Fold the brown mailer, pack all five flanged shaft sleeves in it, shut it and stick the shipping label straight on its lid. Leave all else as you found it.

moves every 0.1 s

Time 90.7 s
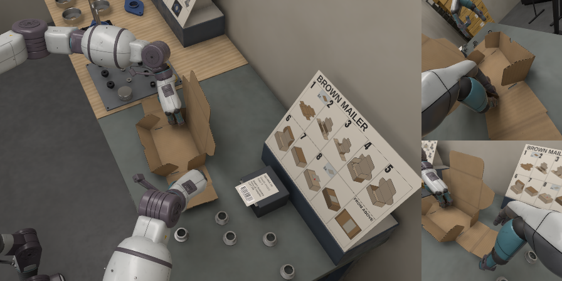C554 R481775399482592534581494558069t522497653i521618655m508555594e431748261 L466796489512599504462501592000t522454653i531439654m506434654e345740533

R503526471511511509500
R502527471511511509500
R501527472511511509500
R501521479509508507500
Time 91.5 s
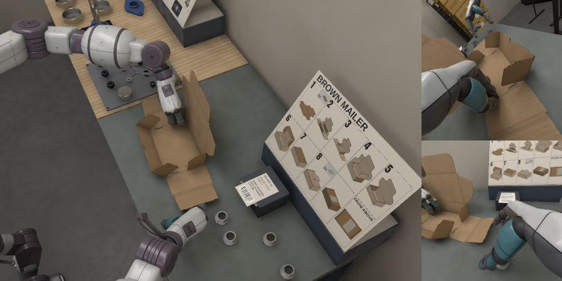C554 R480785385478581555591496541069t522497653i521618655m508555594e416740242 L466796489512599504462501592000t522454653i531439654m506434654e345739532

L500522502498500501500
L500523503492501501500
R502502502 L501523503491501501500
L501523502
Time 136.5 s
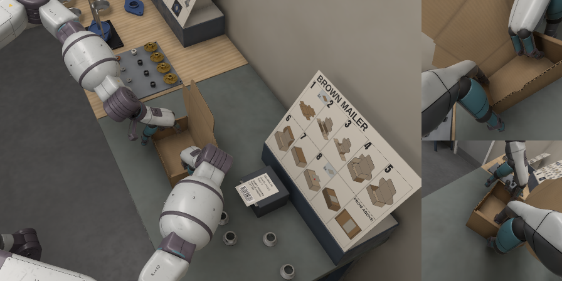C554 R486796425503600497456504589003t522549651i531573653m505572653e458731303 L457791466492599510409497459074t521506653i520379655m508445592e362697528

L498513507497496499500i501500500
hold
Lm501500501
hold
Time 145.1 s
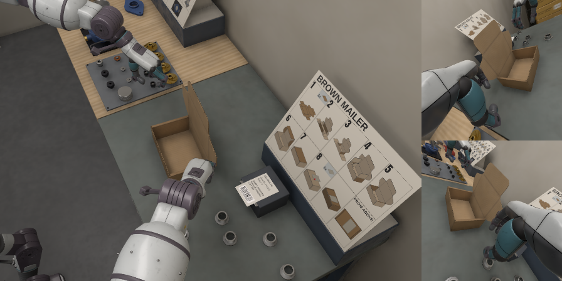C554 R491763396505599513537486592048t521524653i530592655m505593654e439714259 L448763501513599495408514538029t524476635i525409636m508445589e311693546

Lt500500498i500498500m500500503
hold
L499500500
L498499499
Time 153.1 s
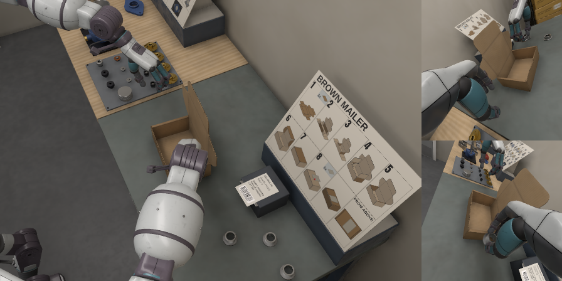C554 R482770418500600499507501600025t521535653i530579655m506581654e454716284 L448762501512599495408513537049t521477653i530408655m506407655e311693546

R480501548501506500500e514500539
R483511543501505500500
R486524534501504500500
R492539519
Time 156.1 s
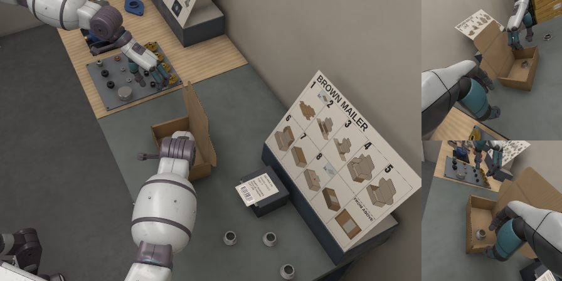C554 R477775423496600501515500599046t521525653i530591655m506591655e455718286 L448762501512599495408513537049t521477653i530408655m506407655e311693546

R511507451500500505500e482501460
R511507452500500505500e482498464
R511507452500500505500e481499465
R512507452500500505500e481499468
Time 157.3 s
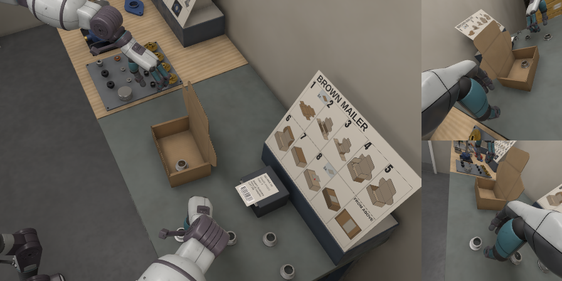C554 R486781375480598503515500599046t521525653i530591655m506591655e434717254 L448762501512599495408513537049t521477653i530408655m506407655e311693546

hold
R493507501
R485514501
R480521502
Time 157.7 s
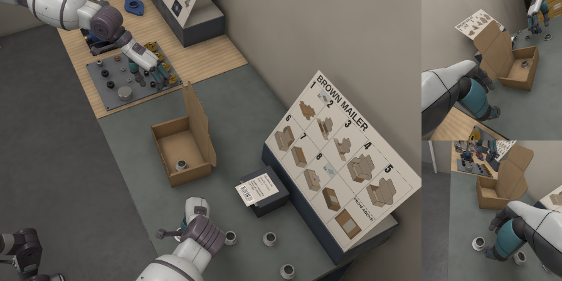C554 R483784375480598503515501599046t521525653i530591655m506591655e434718253 L448762501512599495408513537049t521477653i530408655m506407655e311693546

R480524502
R487524501
R496521501
R500516501
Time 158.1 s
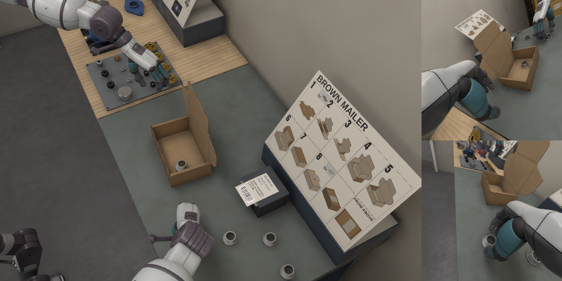C554 R477794376480598503515501599046t521525653i530591655m506591655e433721252 L448762501512599495408513537049t521477653i530408655m506407655e311693546

R500511500
hold
R499501500
Rt500503500i500498500m500498500
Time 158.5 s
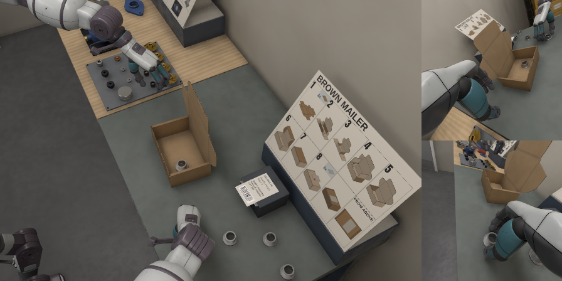C554 R477797376480598503515500599046t521525653i530591655m506591654e433722253 L448762501512599495408513537049t521477653i530408655m506407655e311693546

R500501500t500506500i500494500m500495500
hold
Rt500505500i500494500m500495500
Rt500504500i500494500m500495500
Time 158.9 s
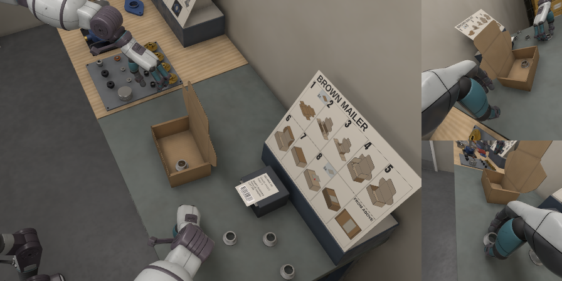C554 R477797376480598503515500599034t521531653i530585655m506587654e433722253 L448762501512599495408513537049t521477653i530408655m506407655e311693546

Rt500504500i500494500m500495500
Rt500504500i500494500m500499500
Rt500499500i500494500m500501500
Rt500503499i500497499m500499500
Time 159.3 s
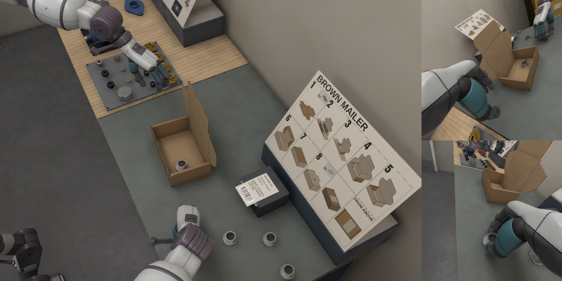C554 R477797376480598503515500599028t521533654i530580655m506584654e433722253 L448762501512599495408513537049t521477653i530408655m506407655e311693546

Rt501508498i500496498m500497499
Rt501513497i499494498m500496499
Rt501510497i499495498
Rt501510498i499494499
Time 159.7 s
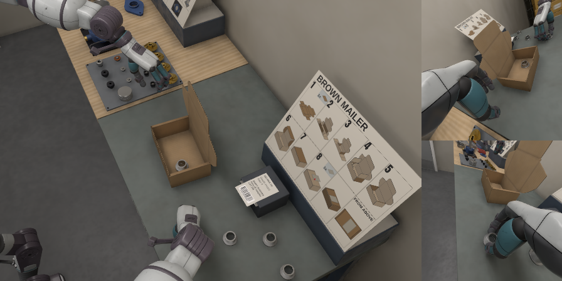C554 R477797376480598503515500599026t521535653i530579655m506584654e433722253 L448762501512599495408513537049t521477653i530408655m506407655e311693546

Rt501510498i500493498m500496499
hold
hold
R500488500e500493499
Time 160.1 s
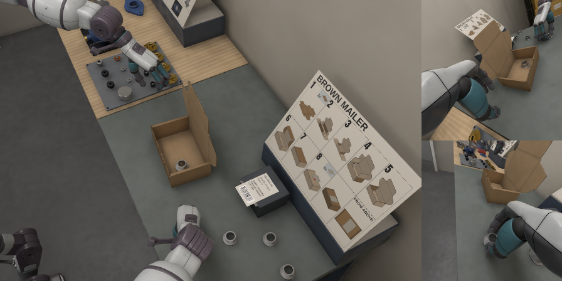C554 R477797376480598503515500599026t521534653i530579655m505583654e433722253 L448762501512599495408513537049t521477653i530408655m506407655e311693546

R500473500e500488498
R500459500
R499453502
R499453512
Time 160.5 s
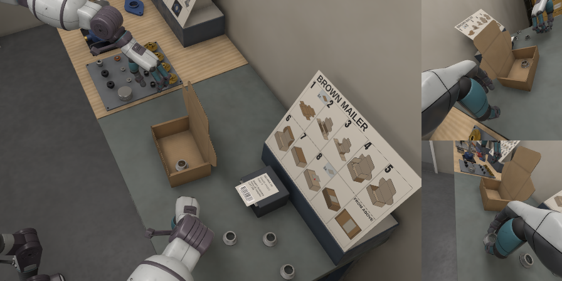C554 R477781376480598503515500599026t521535653i530579655m505583654e432717251 L448762501512599495408513537049t521477653i530408655m506407655e311693546

R497463525
R494479539e521497526
R493492549e525500533
R492498554e526504538
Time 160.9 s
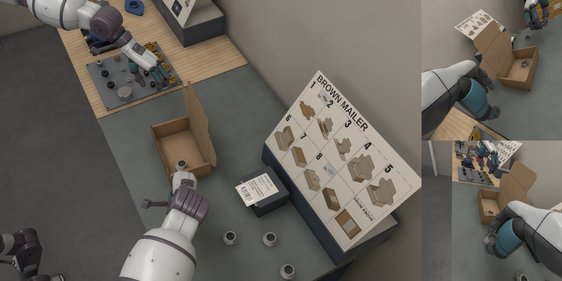C554 R475770392480598503515501599026t521535653i530579655m505583654e441715261 L448762501512599495408513537049t521477653i530408655m506407655e311693546

R491499554e525505540
R491498553e523504541
R491499552e521504542
R492498553e520502544
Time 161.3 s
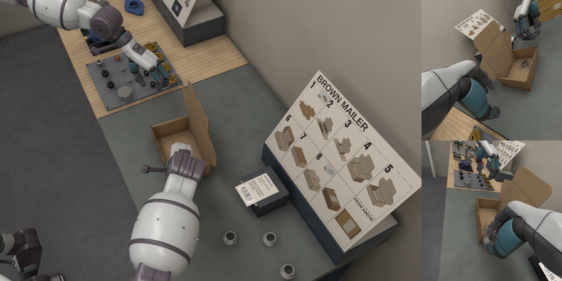C554 R472770415479598502515501599026t521535653i530579655m505583654e452717279 L448762501512599495408513537049t521477653i530408655m506407655e311693546

R492499553e518502545
R491499553e516502546
R491501552e513503545
R493512546e510506542
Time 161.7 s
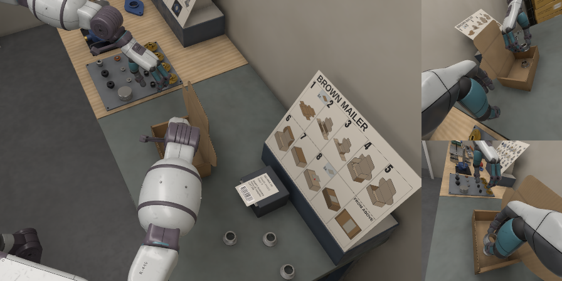C554 R469770439479598502515501599026t521535653i530579655m505583654e460718300 L448762501512599495408513537049t521477653i530408655m506407655e311693546

R495525537e506511534
R497540520e501519519
R499547506e498521506
R500542499
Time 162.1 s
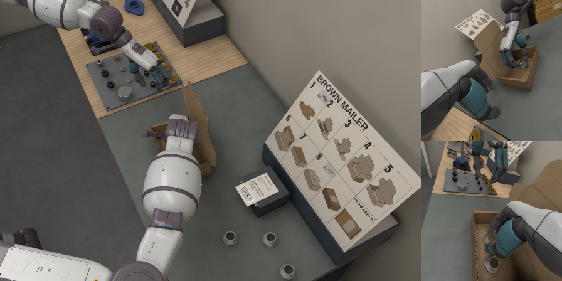C554 R468785449479598502515501599026t521535653i530579655m505583654e461725310 L448762501512599495408513537049t521477653i530408655m506407655e311693546

R500532498
R500521499
R500514499t500508498i500495498m501497499
Rt500503500i500498500m500499500
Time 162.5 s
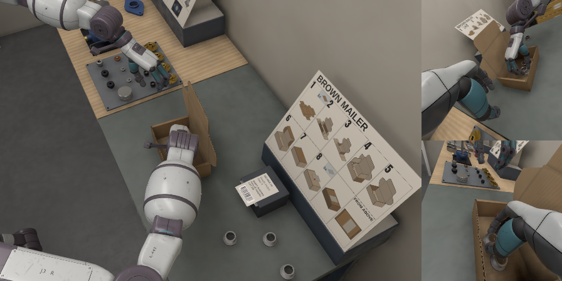C554 R468796449480598503515501599026t521535653i530579654m506583654e460730310 L448762501512599495408513537049t521477653i530408655m506407655e311693546

Rt500499500i500501500m500501500
R500501500
R500501500t500499500i500501500m500501500
Rt500499500i500501500m500502500
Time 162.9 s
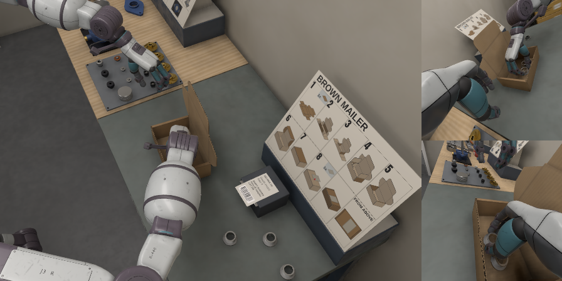C554 R468796449480598503515500599029t521533653i530581655m506584654e460730310 L448762501512599495408513537049t521477653i530408655m506407655e311693546

Rt500497500i500503500m500504500
Rt500496500i500504500m500505500
Rm500503500
Ri500504500m500501500
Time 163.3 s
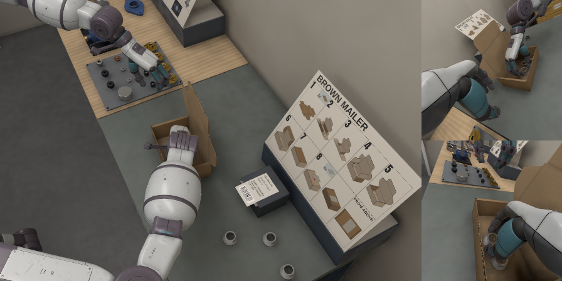C554 R468796449480598503515500599037t521529653i530584655m505589654e460730310 L448762501512599495408513537049t521477653i530408655m506407655e311693546

R500498500m500499500
R500488500
R500475500e502487498
R500462500e503480498
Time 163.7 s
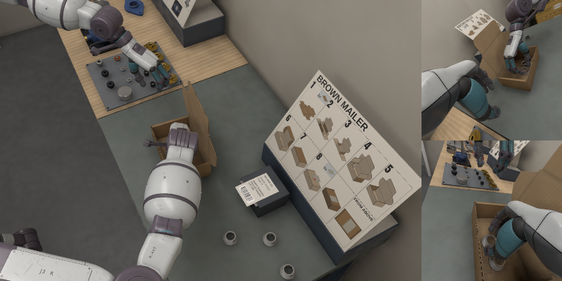C554 R468791449480598503515500599038t521529653i530587655m505588654e460728310 L448762501512599495408513537049t521477653i530408655m506407655e311693546

R501456498500499500500t500498500i500502500m500501500e503479497
R508461487500497498500t500496500i500504500m500504500e501481489
R517472475500495496500
R524487464501493495500
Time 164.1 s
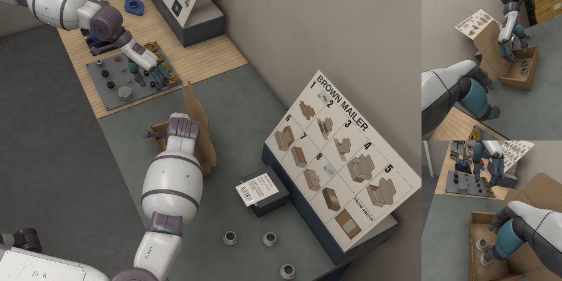C554 R472774443483599502511500599044t521526653i530590655m505591654e461720305 L447762501512599495408513537049t521477653i530408655m506407655e311693546

R527500459501492494500
R528505457501492494500e491501469
R528506458500491494500e491499471
R528505459500491493500e490500471
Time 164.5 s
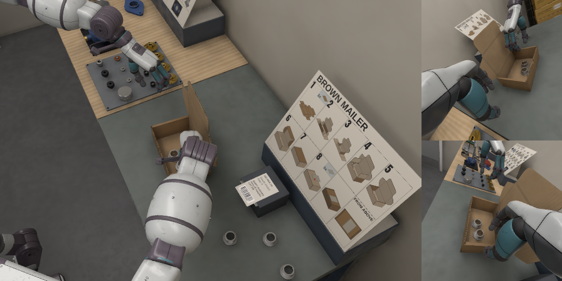C554 R483775424493600502498498600046t521525653i530591655m505592654e456720291 L448762501512599495408513537049t521477653i530408655m506407655e311693546

R528505459500492493500e490502474
R529505457500492493500e489500474
R528506457501491494500e489499475
R528505458501492494500
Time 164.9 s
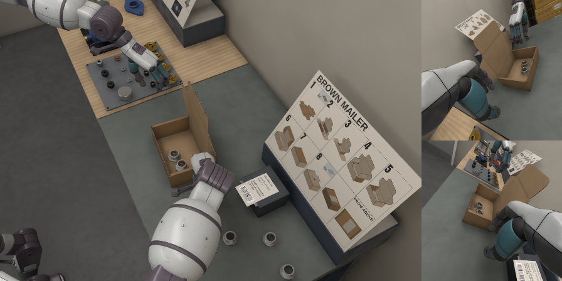C554 R496777406503600503485497599046t521525653i530591655m505592654e451721279 L448762501512599495408514537049t521477653i530408655m506407655e311693546

R528506458500492493500
R528505458500492493500
R528505458500492493500e491498483
R526506460500492494500
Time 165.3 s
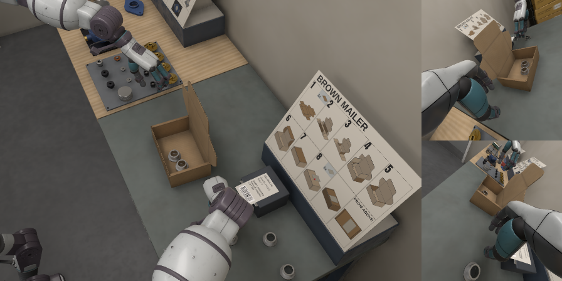C554 R508780387513599505473499596046t521525653i530591655m505592654e446721270 L448762501512599495408513537049t521477653i530408655m506407655e311693546

R524504464500493494500
R519504472500495496500
R513502482500496497500
R506502491
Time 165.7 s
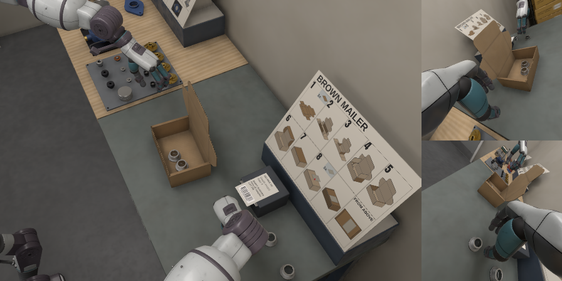C554 R516781374519598508464500593046t521525653i530591655m505592654e443722266 L448762501512599495408513537049t521477653i530408655m506407655e311693546

hold
hold
hold
hold
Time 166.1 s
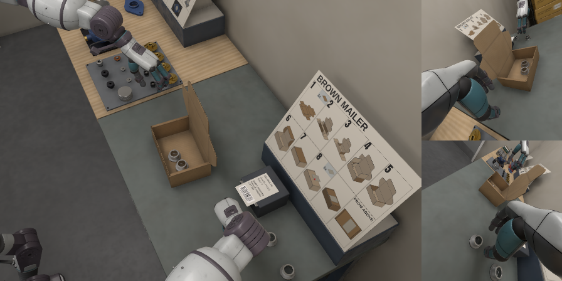C554 R516781373520598507464500593046t521525653i530591655m505592654e443722266 L448762501512599495408513537049t521477653i530408655m506407655e311693546

hold
R496512499
R493524498e497504496
R494531498e497506497
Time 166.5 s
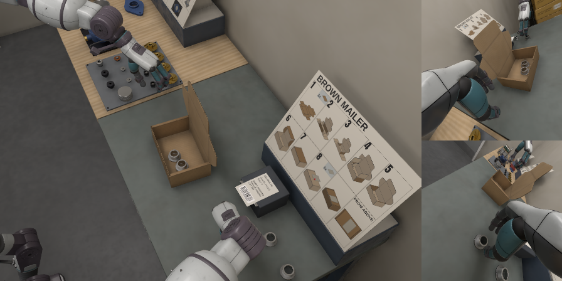C554 R514788373520598507464501593046t521525653i530591655m505592654e443723265 L448762501512599495408513537049t521477653i530408655m506407655e311693546

R497529499
R498524500
R499516500
R500507500
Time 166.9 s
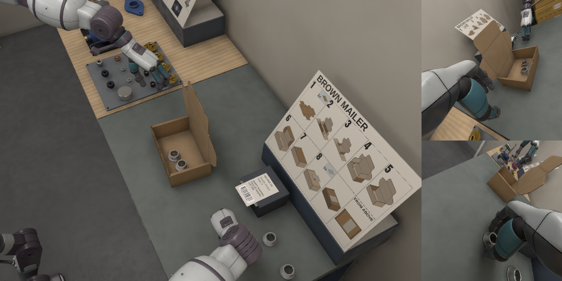C554 R514797373519598507464500593046t521525653i530591655m505592654e442726265 L448762501512599495408513537049t521477653i530408655m506407655e311693546

R500501500
hold
Rt501503500i500498500m500499500
Rt501506500i500495500m500496500
hold
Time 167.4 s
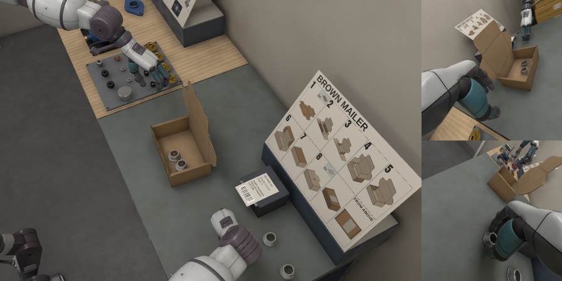C554 R514797373519598507464500593042t521527653i530590655m505590654e442727265 L448762501512599495408513537049t521477653i530408655m506407655e311693546

Rt500505500i500495500m500496500
Rt500504500i500495500m500496500
Rt500504500i500494500m500496500
Rt500504500i500494500m500496501
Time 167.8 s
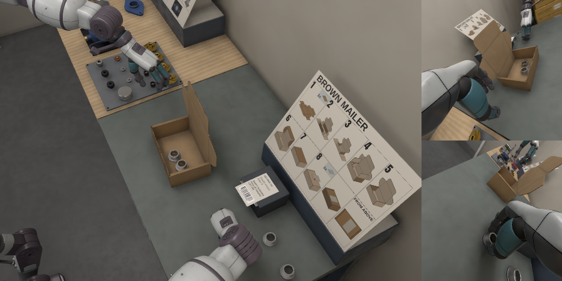C554 R514797373519598507464500593032t522532653i530585655m506585654e442727265 L448762501512599495408513537049t521477653i530408655m506407655e311693546

Rt500499500i500494500m500496501
Ri500499499m500495500
Rm500494499
Rm500494500
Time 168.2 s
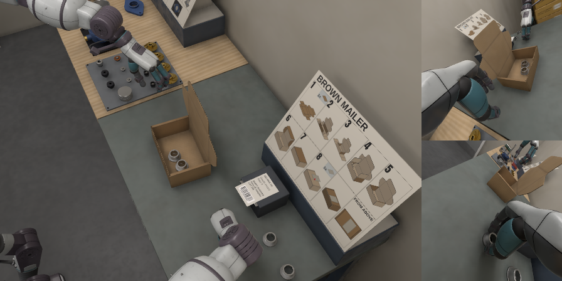C554 R514797373519598507464500593029t522531653i530583654m505580655e442727265 L448762501512599495408513537049t521477653i530408655m506407655e311693546

Rt500502500i500499500m500499500
Rt500507499i500496500
Rt500512498i500494499m500499499
Rt501513497i500492498m501497498
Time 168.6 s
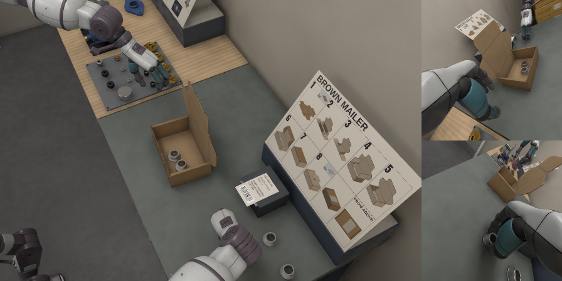C554 R514797373520598507464500593027t522533653i530582655m505579655e442727265 L448762501512599495408513537049t521477653i530408655m506407655e311693546

Rm501496498
Rt501512497i500492498m501494498
hold
hold
R500489500
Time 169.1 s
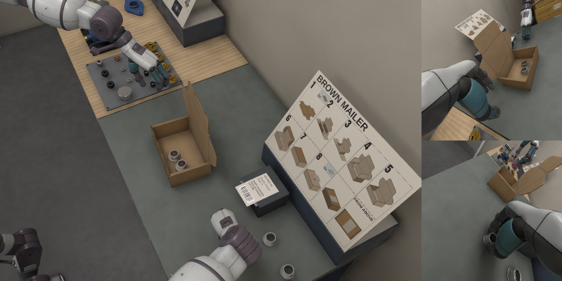C554 R514797373519598507464500593025t522534653i530580654m506579655e442727265 L448762501512599495408513537049t521477653i530408655m506407655e311693546

R500476501
R496464509t500510498i499494499m500495498e502485499
R489462518t500509498i499495499
R482470531t500510498
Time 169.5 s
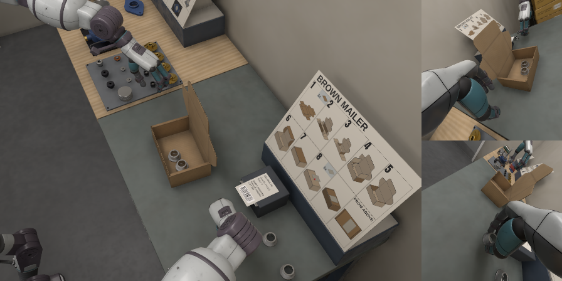C554 R512784376520598507464500593025t522534653i530580654m506579655e443722265 L448762501512599495408513537049t521477653i530408655m506407655e311693546

R476484540t500512497i500494498
R474491544
R474491545e512498521
R474491545e512497522
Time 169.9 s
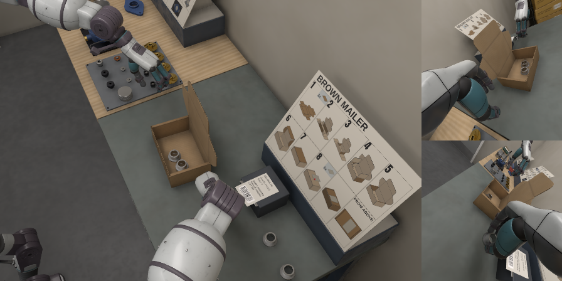C554 R502778395520598507464501593025t522534653i530580654m506579655e448721273 L448762501512599495408513537049t521477653i530408655m506407655e311693546

R473491545e512498523
R473492545e513499527
R474491545e512500527
R474492544e512499530
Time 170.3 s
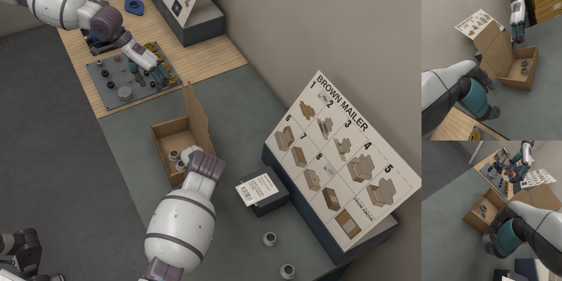C554 R491774416520598507464501593024t522534653i530580654m506579655e454721285 L448762501512599495408513537049t521477653i530408655m506407655e311693546

R474492544e512498532
R474492545e511499533
R476495544e510501534
R489509539e508505534
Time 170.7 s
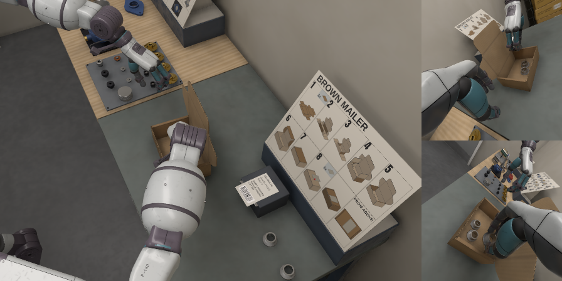C554 R480771435519598507464501593024t522534653i530580654m506579655e459720300 L448762501512599495408513537049t521477653i530408655m506407655e311693546

R503526532e505512530
R511538521e502517522
R514543510e499521512
R510539502e497519504
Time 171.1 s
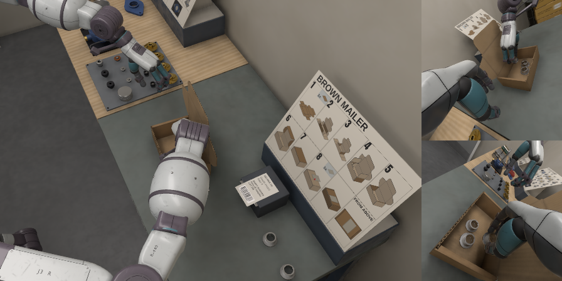C554 R484786446519598506464501593024t522534653i530580654m506579655e461727310 L448763501512599495408513537049t521477653i530408655m506407655e311693546

R503529499e497514500
R500519499e498509499
R500513499t500509498i499495499m500496499e499506499
R501506500t500503500i500498500m500499500
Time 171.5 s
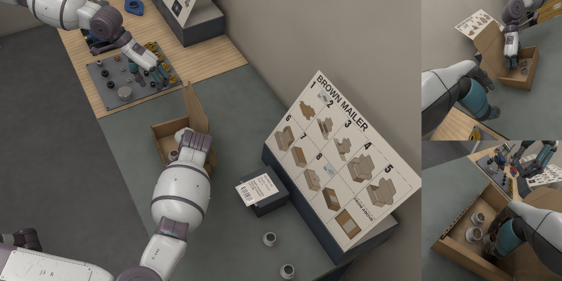C554 R484796446519598507464501593025t522534653i530580654m506579655e460731311 L448762501512599495408513537049t521477653i530408655m506407655e311693546

Rt500499500i500501500m500501500
hold
Ri500501500m500501500
Rt500499500i500501500m500501500
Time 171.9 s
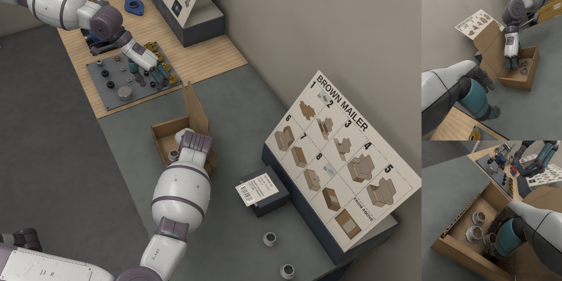C554 R485796446520598507464500593028t522532653i530581654m506580655e460731311 L448762501512599495408513537049t521477653i530408655m506407655e311693546

Rt500497500i500504500m500503500
Rt500495500i500507500m500508499
Ri500507500m500507499
Rt500499500i500503500m500504500
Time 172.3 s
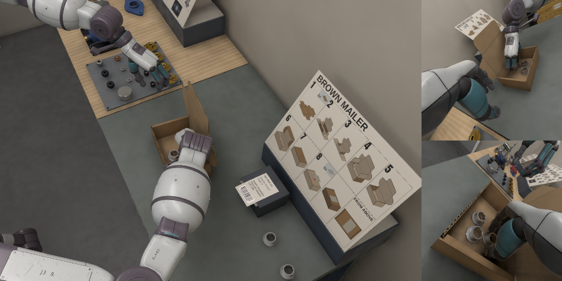C554 R485796445520598507464501593039t522528653i530588654m505587654e460731311 L448762501512599495408513537049t521477653i530408655m506407655e311693546

R500498500i500499500
R500487500
R498474499
R491462496
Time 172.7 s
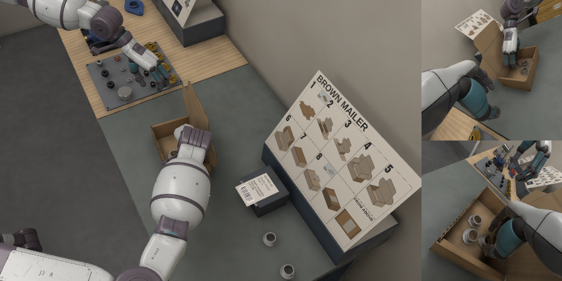C554 R484789445520598507464500593038t522529653i530587654m505587655e460729310 L448762501512599495408513537049t521477653i530408655m506407655e311693546

R485457491500501500500t500498500i500502500m500502500e501479486
R486459479500504501500t500496500i500504500m500504500e498478474
R492468466500507504500e494482464
R503482455500510506500e490489457
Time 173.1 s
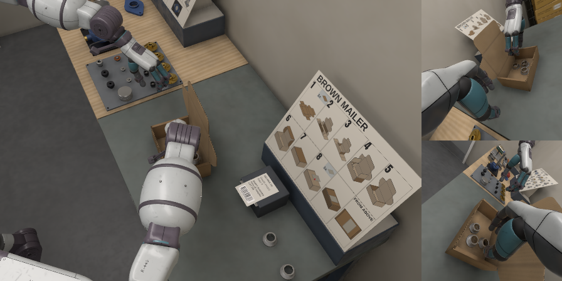C554 R479772434518598506471499596045t522525653i530590654m505591655e459721299 L447762501512599495408514537049t521477653i530408655m506407655e311693546

R513493450501513506500e486494453
R518498448501514507500e483497452
R519498448501514507500e481497455
R524498452500515507500e482496461
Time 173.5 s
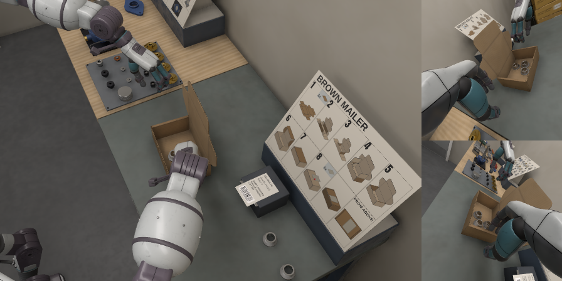C554 R485771411509599505492495600046t522525653i530591654m505591655e451719279 L448762501512599495408513537049t521477653i530408655m506407655e311693546

R531498456500515507500e485496470
R539500464500514506500e489497479
R545501470500514506500e494498489
R549501473500514506500e497499495
